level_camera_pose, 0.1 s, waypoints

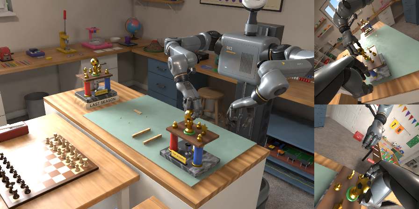R 159 540 1144, 0 100 -1, 48 -1 -88, 50, tips 16 13 124, 26 79 125, 6 79 125, -14 43 56. L 337 527 1020, 0 100 0, 84 0 -54, 22, tips 17 -28 123, 25 -66 125, 6 -66 124, -13 -40 67. Base. Camera 799, 1 40 91, 100 -2 0
R540635536500600499548499412050t500500500i500500500m500500500r500500500 L584632505500600500584500446022t500500500i500500500m500500500r500500500 B500500500

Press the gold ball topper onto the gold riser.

R539634536500600499548499412053t500498500i500501500m500501500r500499500 L584632505500600500585500447022m500501500
